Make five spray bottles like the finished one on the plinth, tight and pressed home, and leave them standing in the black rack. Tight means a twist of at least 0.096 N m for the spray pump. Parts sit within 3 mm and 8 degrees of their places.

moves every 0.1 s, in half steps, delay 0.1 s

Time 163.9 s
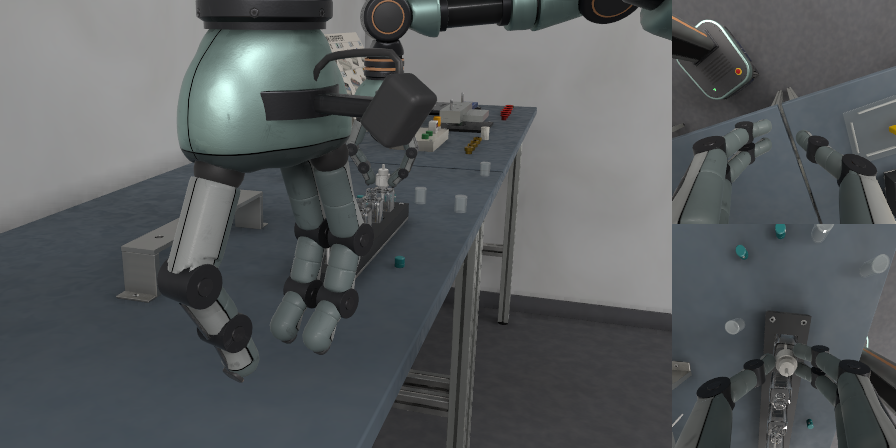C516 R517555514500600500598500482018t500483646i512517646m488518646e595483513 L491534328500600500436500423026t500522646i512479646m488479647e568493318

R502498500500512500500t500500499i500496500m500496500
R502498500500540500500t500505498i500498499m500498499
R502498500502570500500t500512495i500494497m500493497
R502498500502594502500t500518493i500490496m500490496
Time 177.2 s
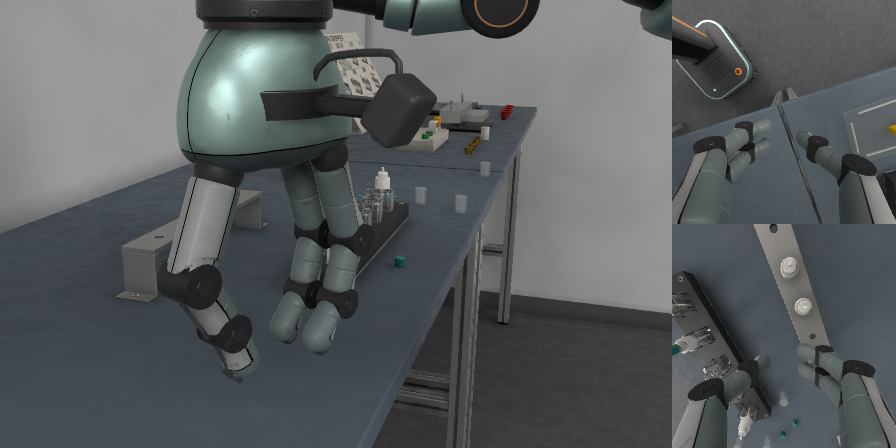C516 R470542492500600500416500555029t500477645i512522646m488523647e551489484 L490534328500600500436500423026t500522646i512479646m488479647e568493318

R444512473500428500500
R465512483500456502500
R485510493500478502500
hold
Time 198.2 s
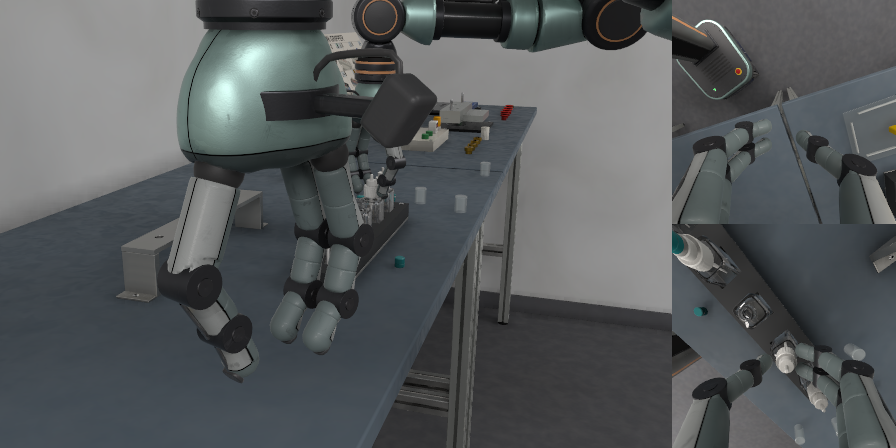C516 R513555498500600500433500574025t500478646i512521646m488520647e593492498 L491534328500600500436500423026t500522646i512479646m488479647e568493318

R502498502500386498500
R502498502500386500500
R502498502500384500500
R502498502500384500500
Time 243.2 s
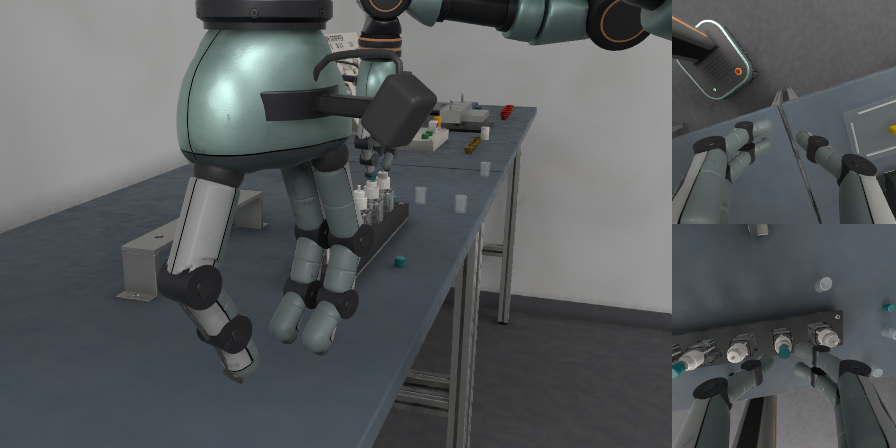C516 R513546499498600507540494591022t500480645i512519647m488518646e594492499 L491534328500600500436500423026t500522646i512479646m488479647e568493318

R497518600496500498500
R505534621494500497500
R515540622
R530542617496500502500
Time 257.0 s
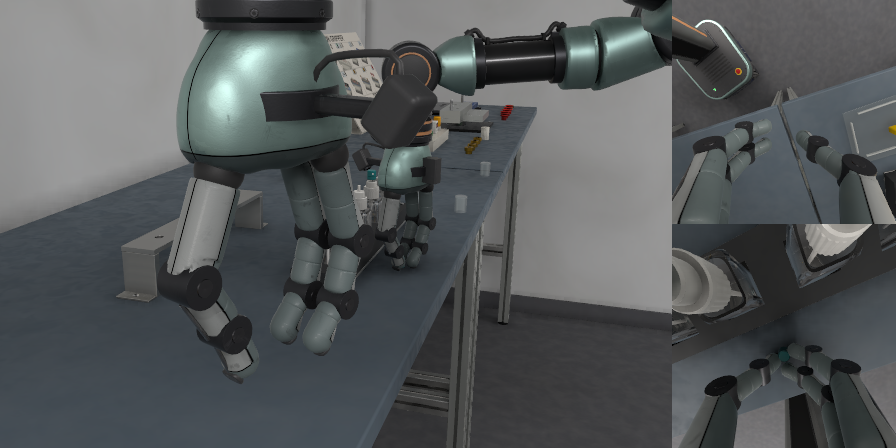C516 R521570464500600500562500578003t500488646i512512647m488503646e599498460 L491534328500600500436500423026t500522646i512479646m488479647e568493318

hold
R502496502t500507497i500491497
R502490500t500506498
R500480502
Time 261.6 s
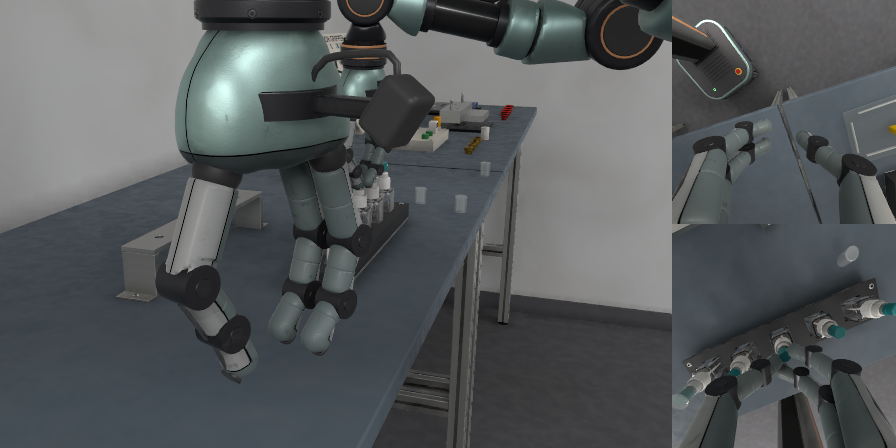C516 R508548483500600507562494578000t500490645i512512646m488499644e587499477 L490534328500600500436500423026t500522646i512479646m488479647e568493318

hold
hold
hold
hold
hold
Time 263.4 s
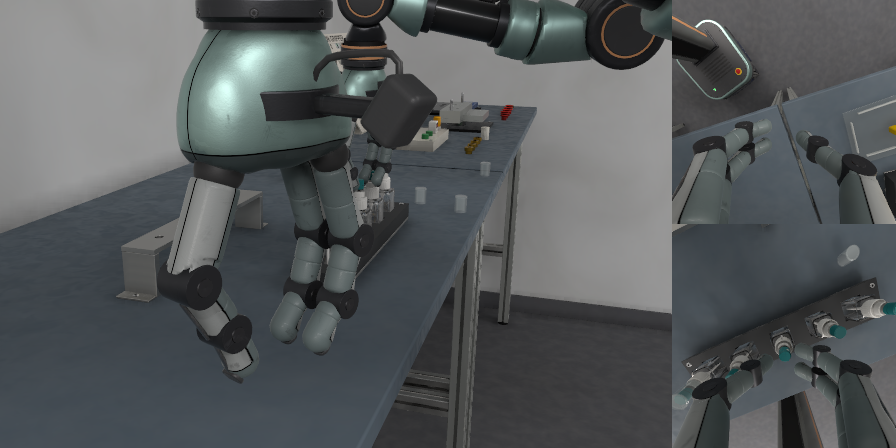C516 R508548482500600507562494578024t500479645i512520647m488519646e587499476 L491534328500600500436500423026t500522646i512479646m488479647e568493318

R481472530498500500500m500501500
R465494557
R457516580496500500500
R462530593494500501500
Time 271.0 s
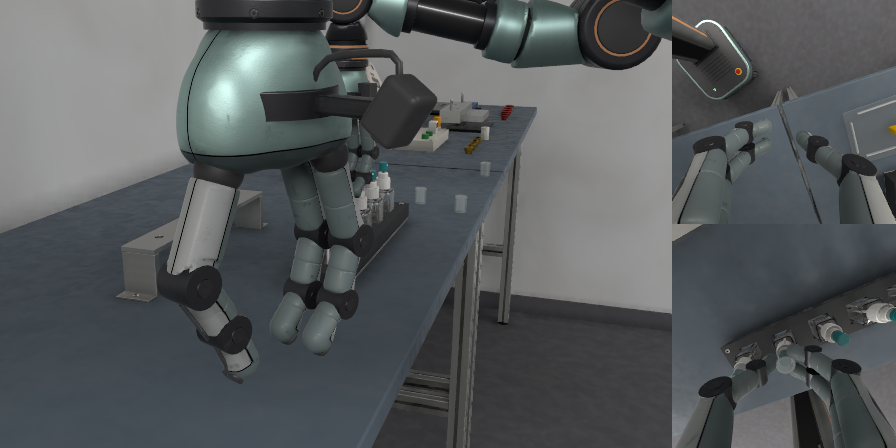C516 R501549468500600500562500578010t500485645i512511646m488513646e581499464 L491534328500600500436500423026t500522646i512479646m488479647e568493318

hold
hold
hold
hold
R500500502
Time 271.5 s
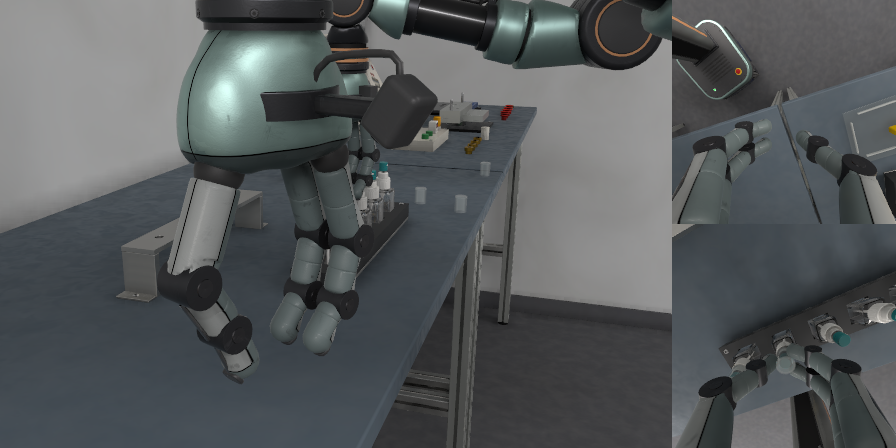C516 R501549468500600500562500578010t500485645i512511646m488513646e581499464 L491534328500600500436500423026t500522646i512479646m488479647e568493318

hold
hold
hold
R502504502t500518491i500486494m500484493
R502508502t500519491i500485494m500483493
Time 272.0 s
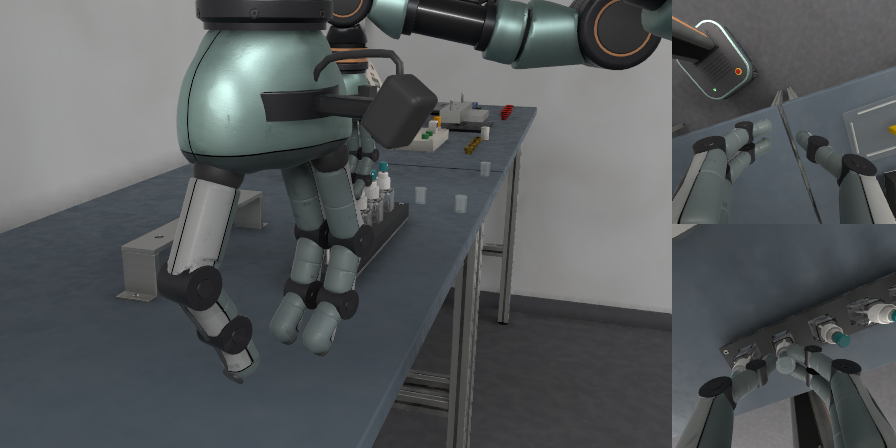C516 R501549468500600500562500578009t500486644i512511646m488513646e581499464 L491534328500600500436500423026t500522646i512479646m488479647e568493318

R502512502t500519491
R502514502t500519491m500483493
R502516502
R502520502
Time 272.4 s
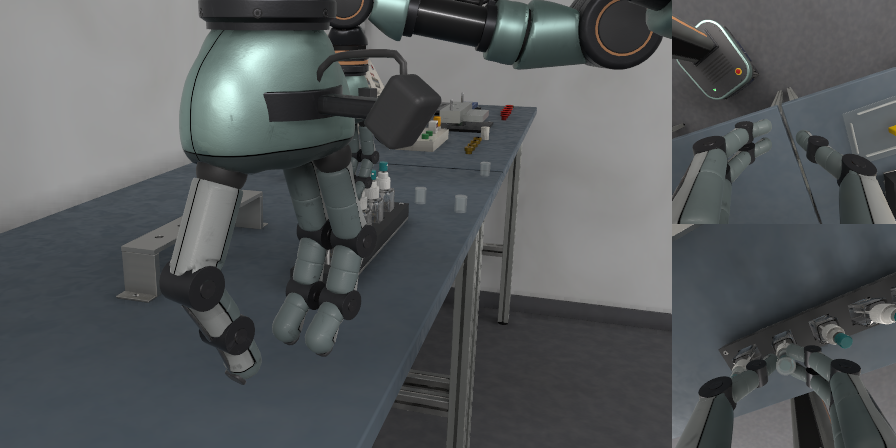C516 R501550468500600500562500578009t500486644i512510646m488512646e580499464 L491534328500600500436500423026t500522646i512479646m488479647e568493318

hold
R504514502t500519491i500485493m500484494
R504504502
R502492502
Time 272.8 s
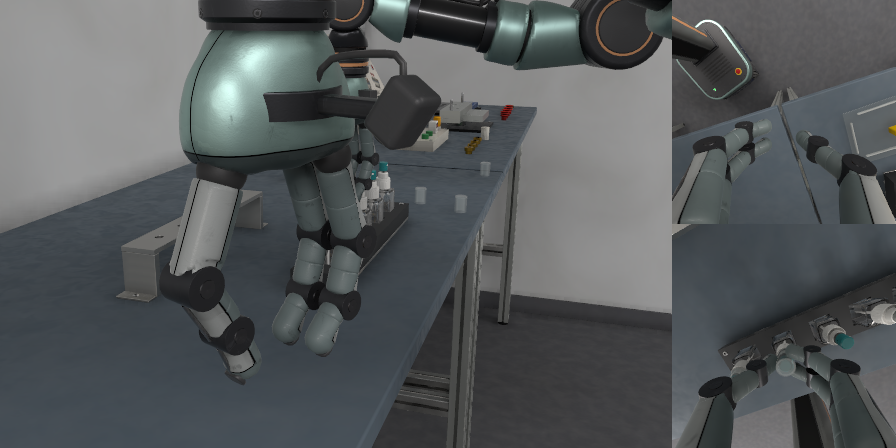C516 R501550468499600500562500578008t500486644i512510646m488512646e580499464 L491534328500600500436500423026t500522646i512479646m488479647e568493318

R502488502
R502486502
R504490500
hold
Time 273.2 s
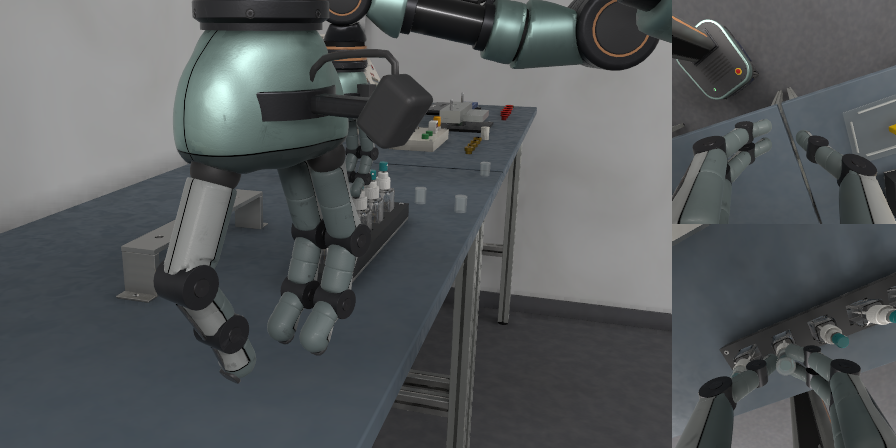C516 R501549469500600500562500578009t500486644i512510646m488513646e580499464 L490534328500600500436500423026t500522646i512479646m488479647e568493318

hold
hold
hold
R500504500t500510496i500492497m500491497
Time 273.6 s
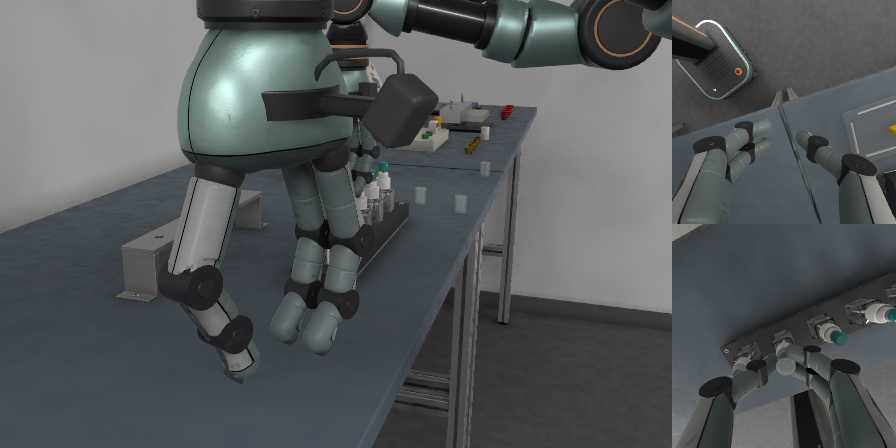C516 R501548469500600500562500578009t500486644i512510646m488513646e581499464 L491534328500600500436500423026t500522646i512479646m488479647e568493318

R502508500t500501500i500499500m500499500
R502506500t500499500i500501500m500501500
Rt500498500i500503500m500503500
Rt500497499i500504499m500504499
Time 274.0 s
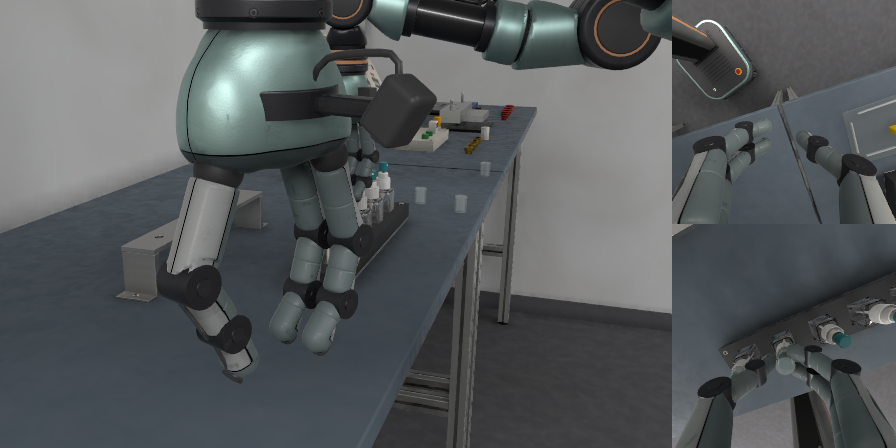C516 R501550468500600500562500578012t500484645i512512646m488514647e581499464 L491534328500600500436500423026t500522646i512479646m488479647e568493318

Rt500494500i500508500m500507500
Rt500494500i500509500
Rt500497501i500506501
R504494502m500501500
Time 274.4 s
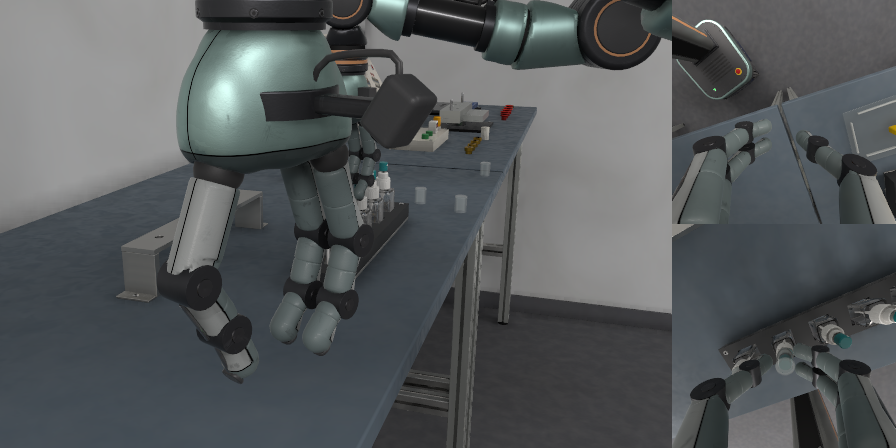C516 R501550468500600500562500578025t500478645i512519646m488520647e581499464 L491534328500600500436500423026t500522646i512479646m488479647e568493318

R504486502
R504474502
R506458505
R520458524
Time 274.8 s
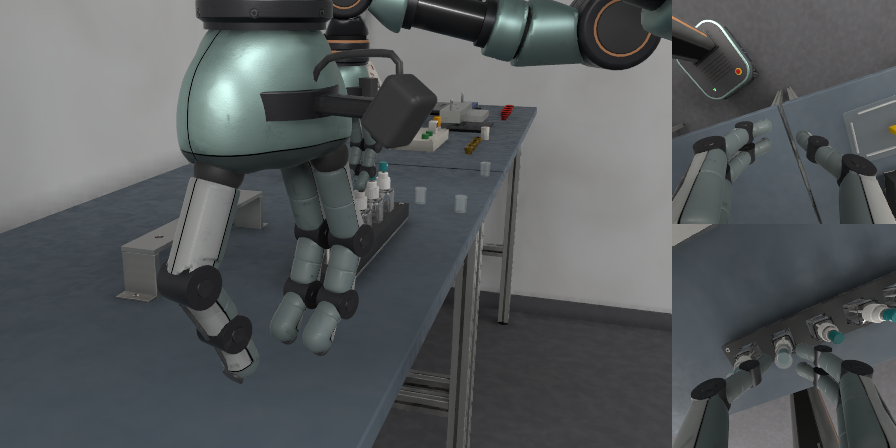C516 R501546469500600500562500578026t500478645i512521647m488521647e581499464 L491534328500600500436500423026t500522646i512479646m488479647e568493318

R543476554
R561496580
R568508596
R565514602
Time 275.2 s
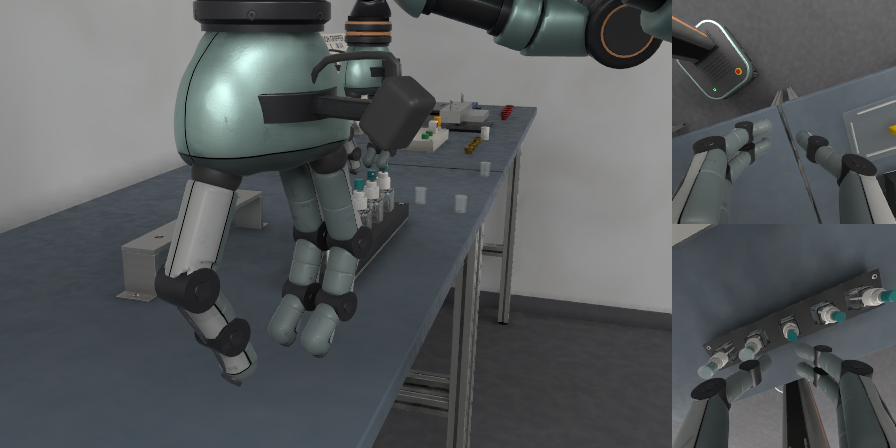C516 R511542481500600501562500578026t500478645i512521647m488521647e588498478 L490534328500600500436500423026t500522646i512479646m488479647e568493318

R561516602
R557520602
R551522603
R547522607
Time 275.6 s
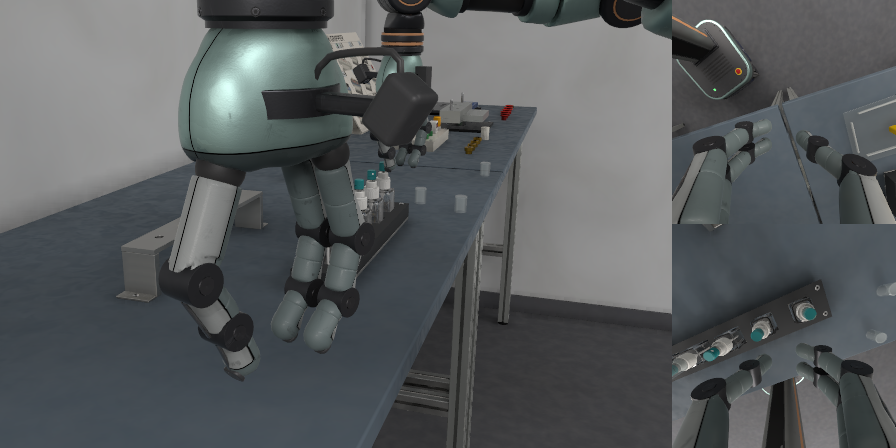C516 R523546503500600500563500578026t500478645i512521647m488521647e601484510 L491534328500600500436500423026t500522646i512479646m488479647e568493318

R542524608
R538528612
R532530609
R529532605
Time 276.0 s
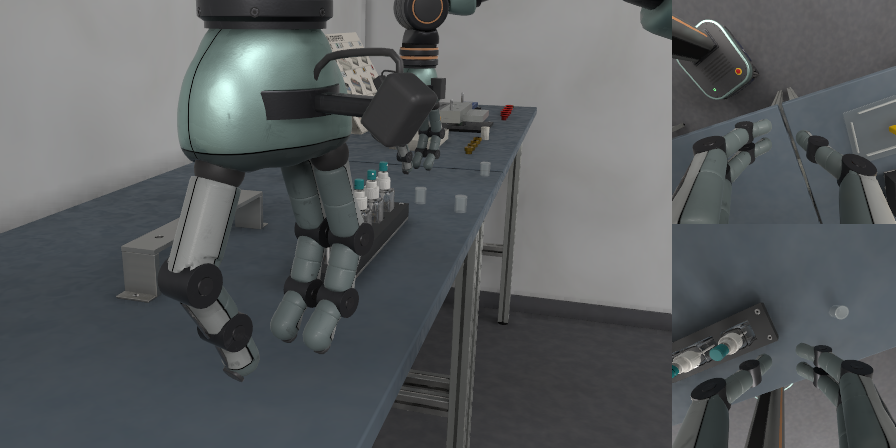C516 R532553530500600500563500578026t500478645i512521647m488521647e604460533 L491534328500600500436500423026t500522646i512479646m488479647e568493318

R524532594
R517530576
R510526547
R506518523
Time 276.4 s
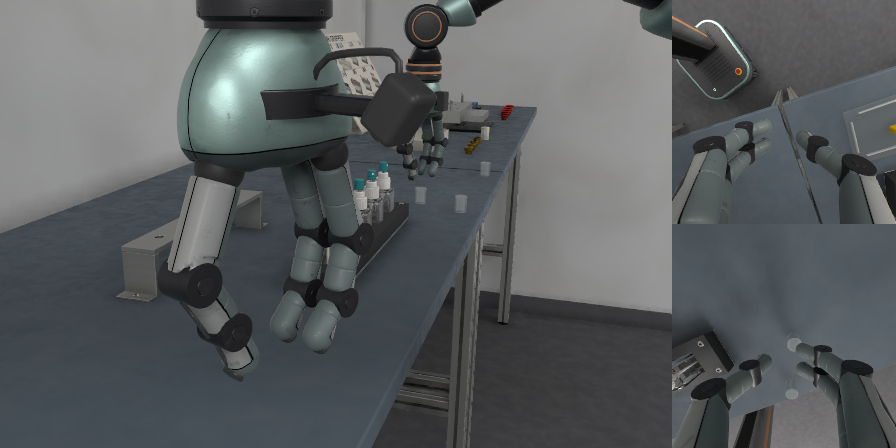C516 R535559546500600500563500578026t500478645i512521647m488521647e603459534 L491534328500600500436500423026t500522646i512479646m488479647e568493318

R503506506
hold
R502498496500500500500
hold
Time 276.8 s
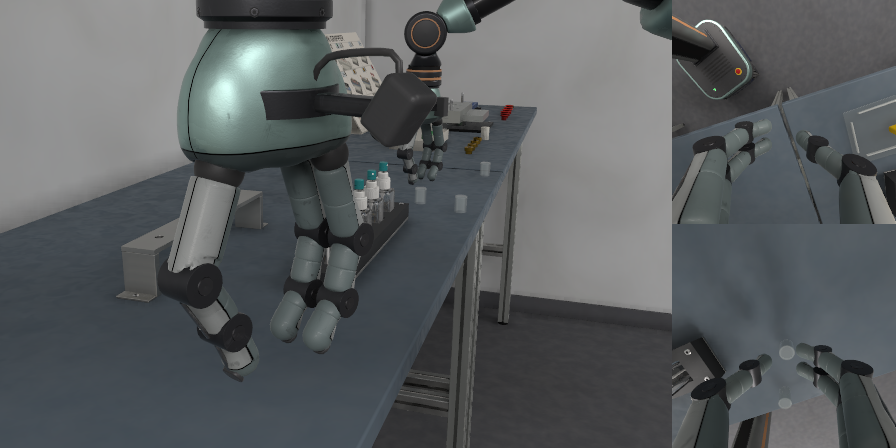C516 R536561547500600500563500578026t500478645i512521647m488521647e602461532 L491534328500600500436500423026t500522646i512479646m488479647e568493318

hold
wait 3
R502496498
hold
hold
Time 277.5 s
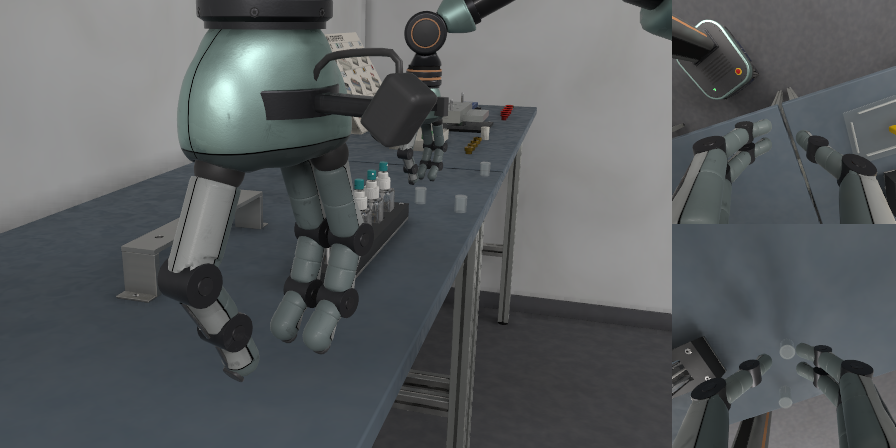C516 R536561547500600500563500578026t500478645i512521647m488521647e602461532 L491534328500600500436500423026t500522646i512479646m488479647e568493318

hold
R502504498
R502512500
R502524500
R502530500
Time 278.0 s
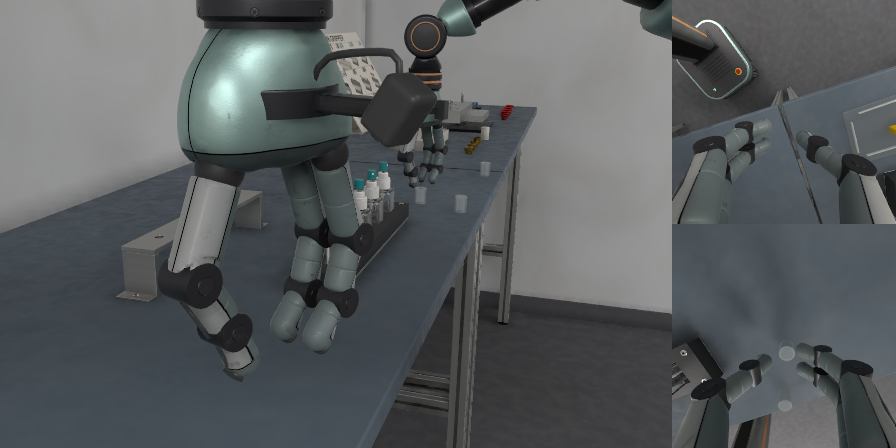C516 R536563547500600500563500578026t500478645i512521647m488521647e602462531 L491534328500600500436500423026t500522646i512479646m488479647e568493318

R502526498
R502518498
R502508498
hold
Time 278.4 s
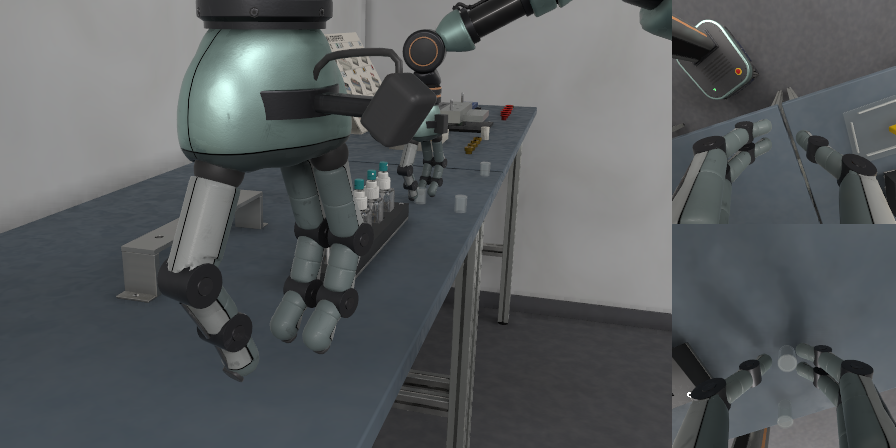C516 R536569547500600500563500578026t500478645i512521647m488521647e601468527 L491534328500600500436500423026t500522646i512479646m488479647e568493318

hold
Rt500504500i500495500m500496500
Rt500505500m500495500
Rt500505500i500494500m500495500
Rt500505500i500494500m500495500
Rt500505500i500494500m500495500
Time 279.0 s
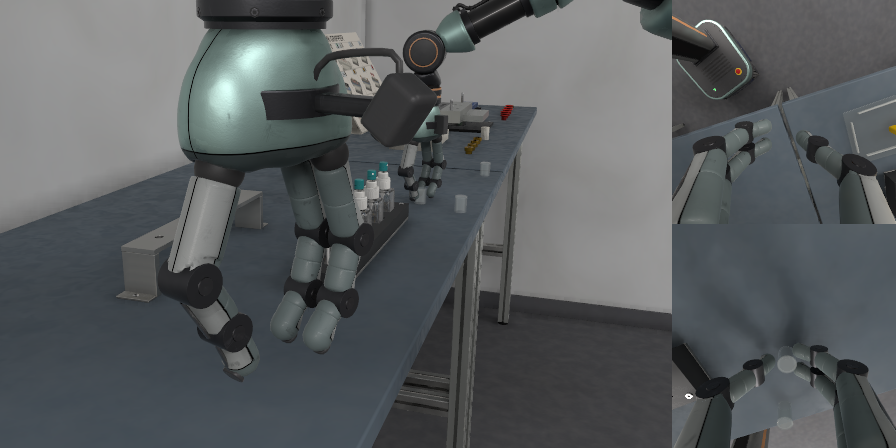C516 R536569547500600500563500578017t500482645i512516647m488517647e601469527 L491534328500600500436500423026t500522646i512479646m488479647e568493318

Rt500505500i500494500m500495500
Rt500503499i500497499m500498499
Rt500509496i500493497m500494497
Rt500514493i500490495m500490495
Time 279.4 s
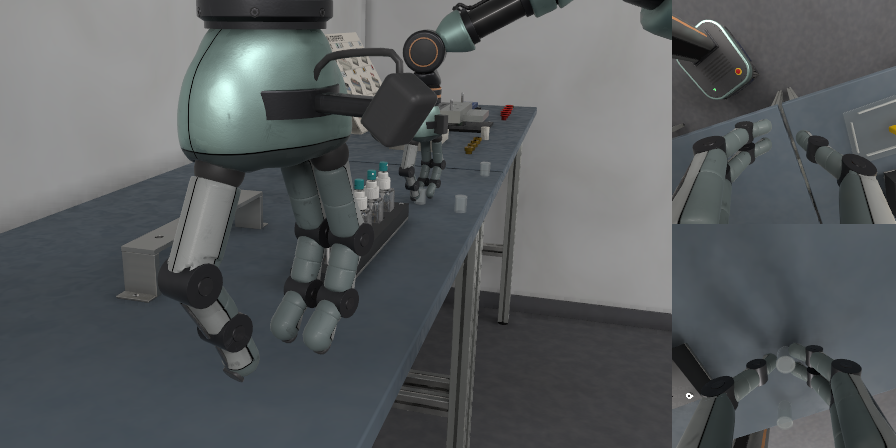C516 R536568547500600500563500578012t500485646i512513647m488514647e601469527 L491534328500600500436500423026t500522646i512479646m488479647e568493318

Rt500515493i500489495m500489495
R500496498i500489495m500488495
R502488500t500514494
R502478496i500490496m500487495
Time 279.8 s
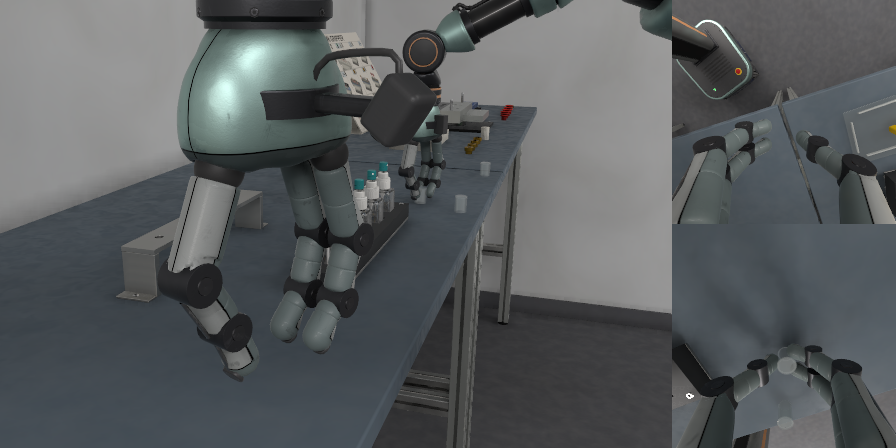C516 R536568547500600500563500578009t500487645i512511646m488514646e601469527 L491534328500600500436500423026t500522646i512479646m488479647e568493318

R498464476i500491497
R495454449
R489446419
R481446396
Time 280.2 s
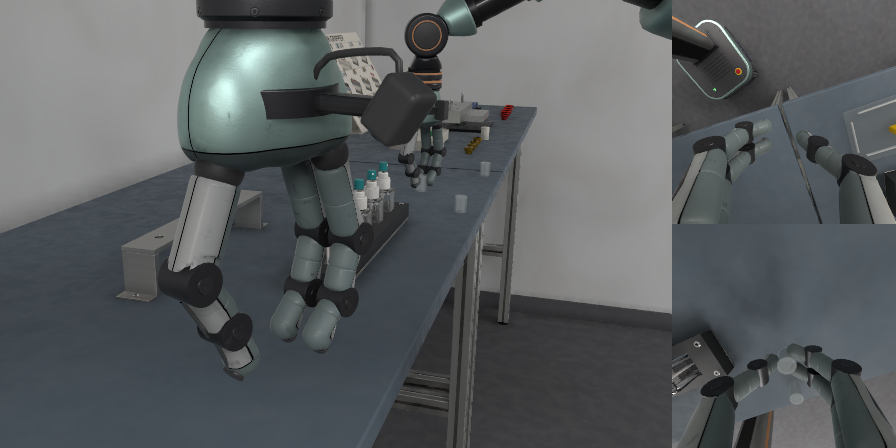C516 R535561540500600500563500578009t500487645i512511646m488514646e603463531 L491534328500600500436500423026t500522646i512479646m488479647e568493318

R472446387
R466450385
R460454390
R452456391
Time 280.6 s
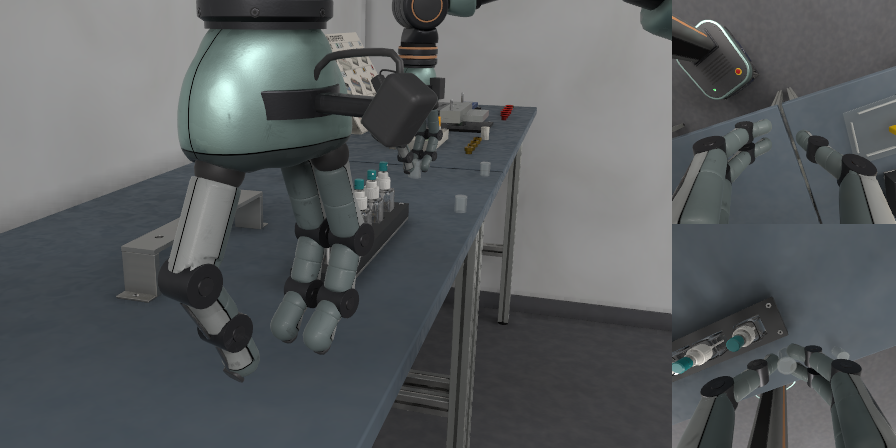C516 R528550516500600500563500578009t500487645i512511646m488514646e605467528 L491534328500600500436500423026t500522646i512479646m488479647e568493318

R443460395
R435462394
R432470404
R437478416
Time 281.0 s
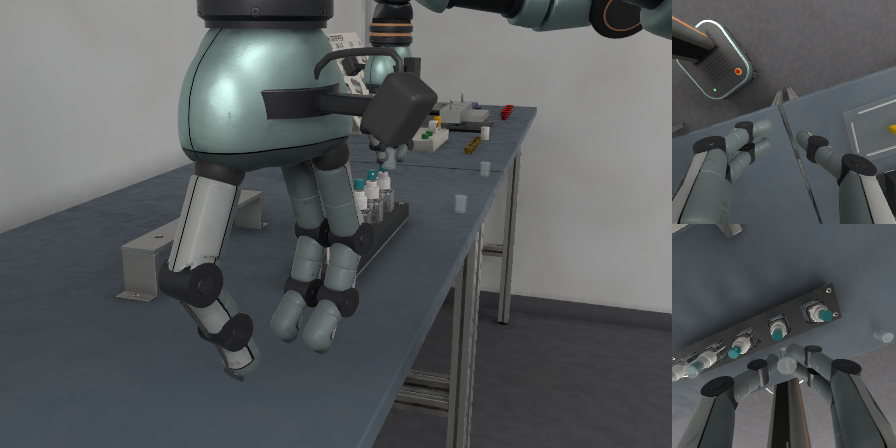C516 R515542494500600500563501578009t500487645i512511646m488514646e597488505 L491534328500600500436500423026t500522646i512479646m488479647e568493318

R455492442
R473502465
R489506487
R500502498
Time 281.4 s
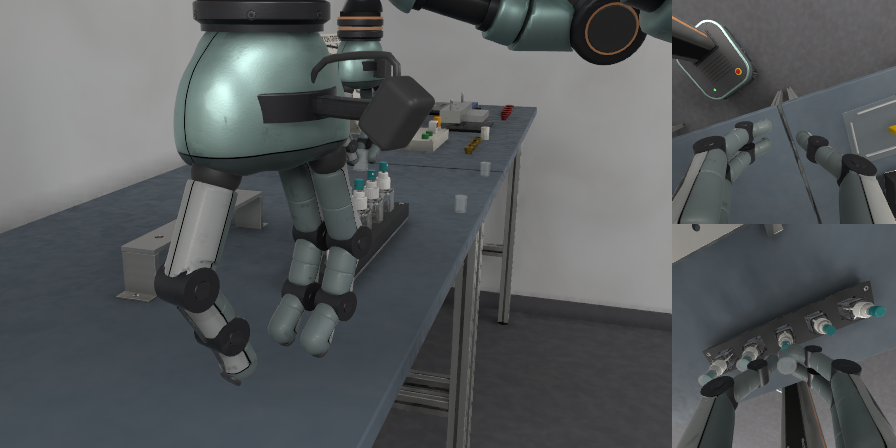C516 R506540483500600500562500578009t500487645i512511646m488514646e585497484 L490535328500600500436500423026t500522646i512479646m488479647e568493318

hold
hold
hold
hold
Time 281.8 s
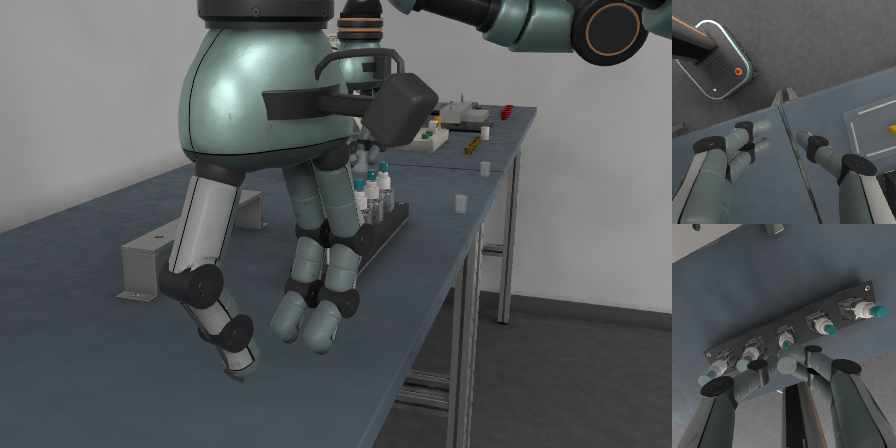C516 R506541483500600500562500578009t500487645i512511646m488514646e585497483 L491534328500600500436500423026t500522646i512479646m488479647e568493318

R502500502
hold
hold
hold
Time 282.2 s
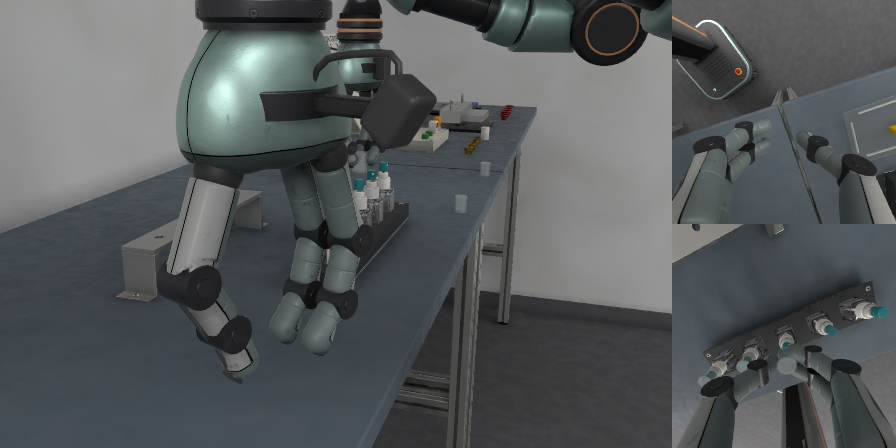C516 R506541483500600500562500578009t500487645i512511646m488514646e585497484 L491534328500600500436500423026t500522646i512479646m488479647e568493318

hold
R502500500
R502504502
R502508504
R502510502
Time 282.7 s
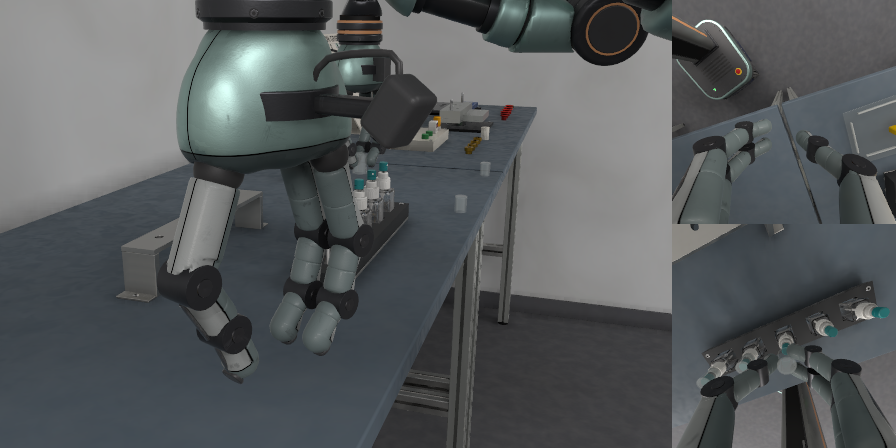C516 R506542483500600500562500578009t500487645i512511646m488514646e585497484 L491534328500600500436500423026t500522646i512479646m488479647e568493318

R502510500
R502510500
R502510500
R502510500
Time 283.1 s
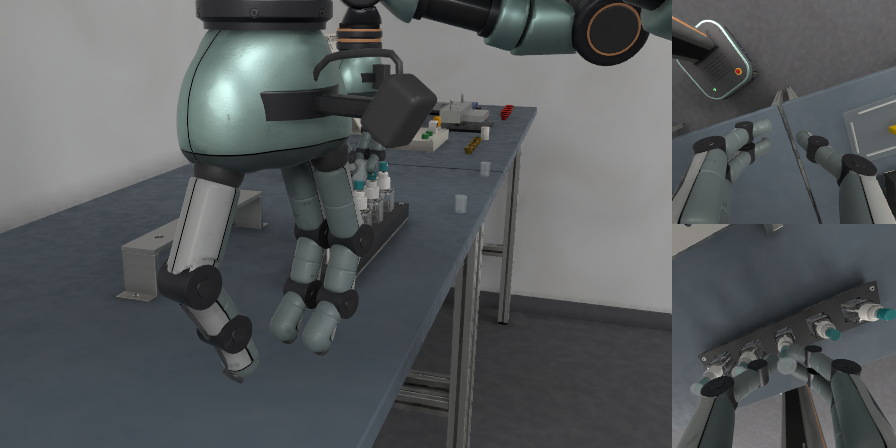C516 R506544484500600500562500578009t500487645i512511646m488514646e585497483 L491534328500600500436500423026t500522646i512479646m488479647e568493318

R502510500
R502510500
R502510500
R504510500
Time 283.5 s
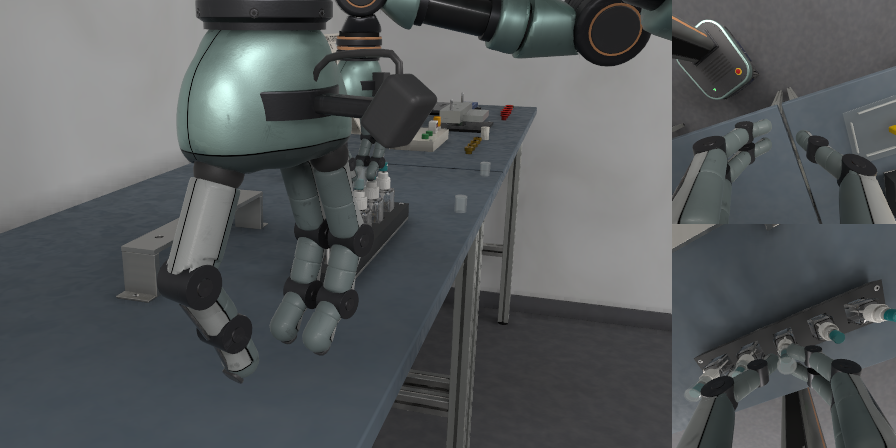C516 R506547483500600500562500578009t500487645i512511646m488514646e586497483 L491534328500600500436500423026t500522646i512479646m488479647e568493318

R504510500
R502510500
R502508500
R502504500
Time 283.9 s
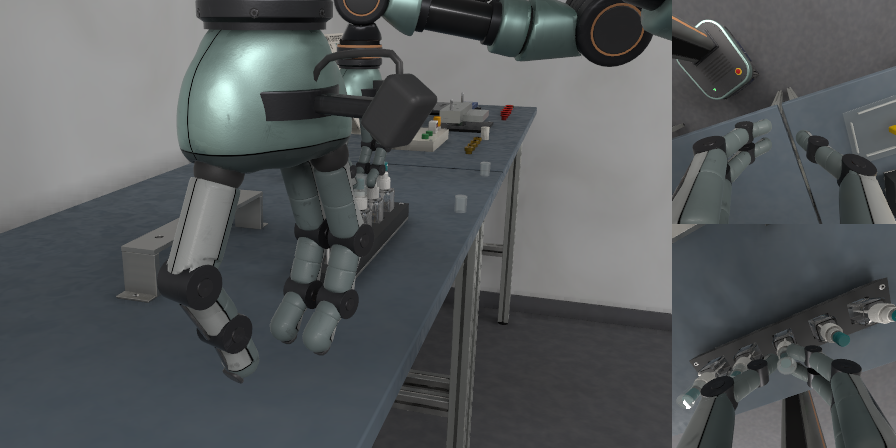C516 R506549483500600500562500578009t500487645i512511646m488514646e586498482 L491534328500600500436500423026t500522646i512479646m488479647e568493318

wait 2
R502500500
Rt500518492i500488495m500484494
R502504500t500520490i500486494m500482492
R502508500i500485494
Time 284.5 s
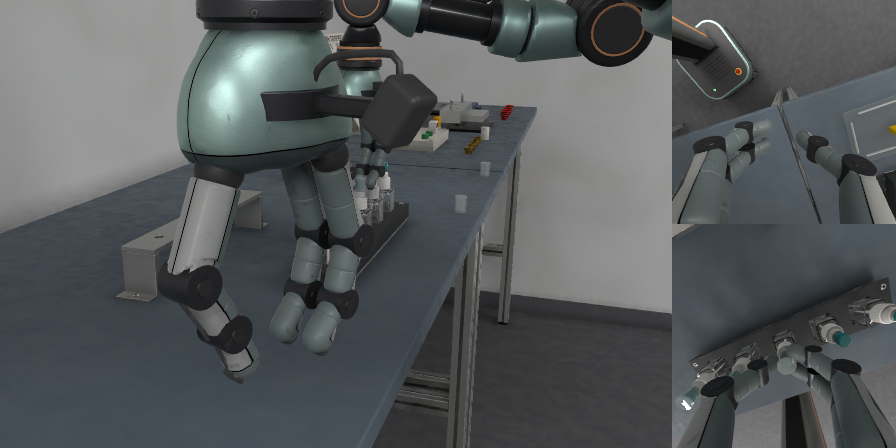C516 R506549483500600500562500578009t500487645i512511646m488514646e586498482 L491534328500600500436500423026t500522646i512479646m488479647e568493318

R502512500m500481492
R502514500i500486494
R502518500
R502520500
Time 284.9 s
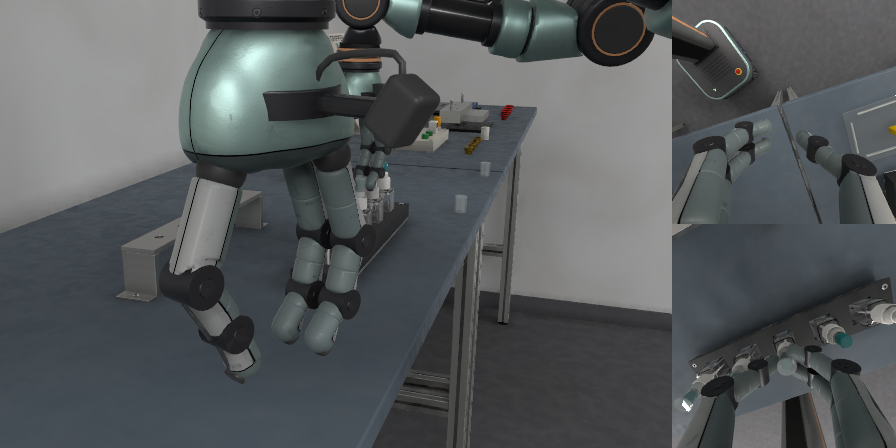C516 R506550483500600500562500578008t500487644i512511646m488514646e586498482 L491534328500600500436500423026t500522646i512479646m488479647e568493318

R504518500t500520490i500485493m500483493
R504514500
R504502500
R504492500
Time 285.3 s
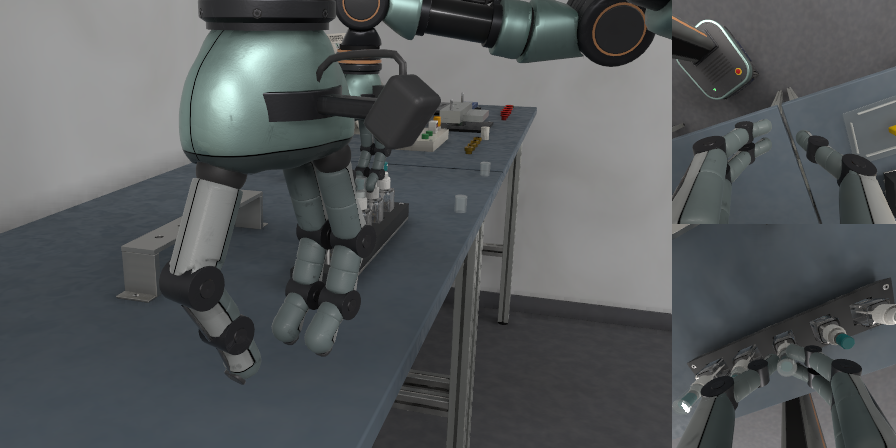C516 R506550483500600500562500578008t500487644i512510645m488514646e586498482 L491534328500600500436500423026t500522646i512479646m488479647e568493318

R502488500
R502488500
R504490500
hold
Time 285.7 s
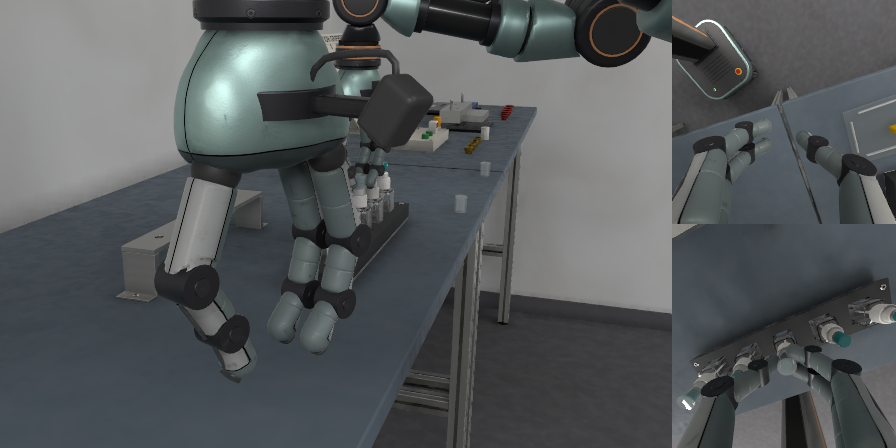C516 R506549483500600500562500578008t500487644i512510645m488514646e586498482 L490534328500600500436500423026t500522646i512479646m488479647e568493318

hold
hold
R500504502t500518492i500487495m500484494
R500510500t500508497i500494498m500493498
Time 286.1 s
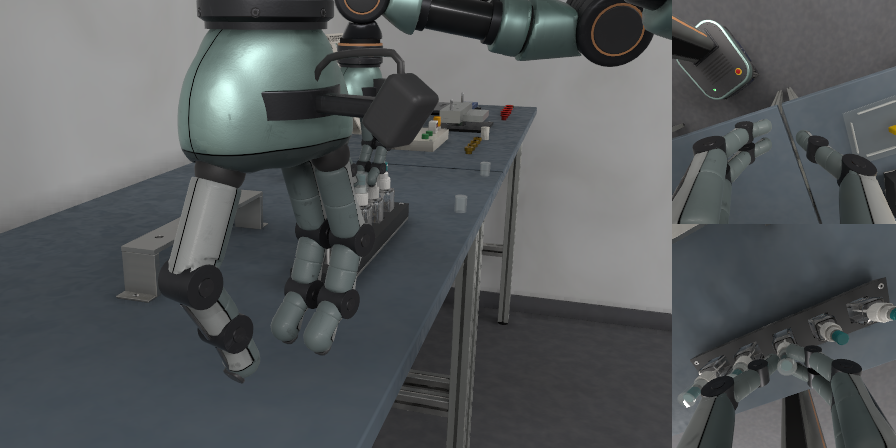C516 R507548483500600500562500578008t500487644i512510645m488514646e586498482 L491534328500600500436500423026t500522646i512479646m488479647e568493318

Rt500499500i500500499m500501500
Rt500498500i500501500m500502500
Rt500498500i500503500m500503500
Rt500497500i500504500m500504500
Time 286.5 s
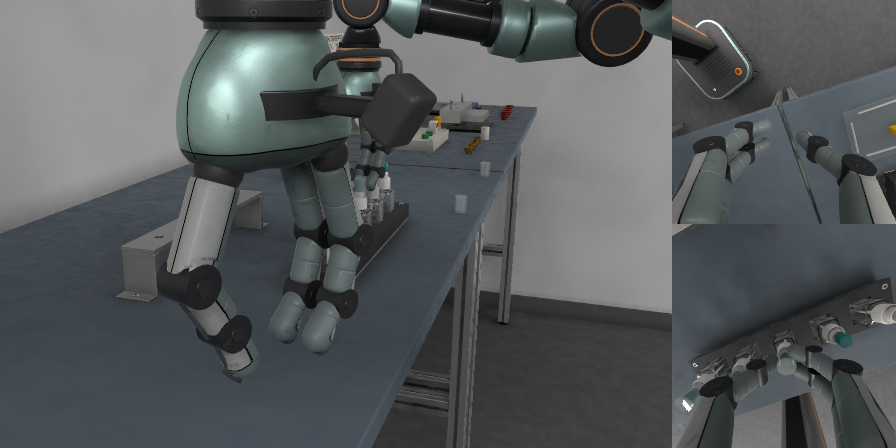C516 R506550483500600500562500578012t500485645i512512646m488516647e586498482 L491534328500600500436500423026t500522646i512479646m488479647e568493318

Rt500494500i500508500m500505500
Ri500508500m500505500
Ri500505501m500502500
hold
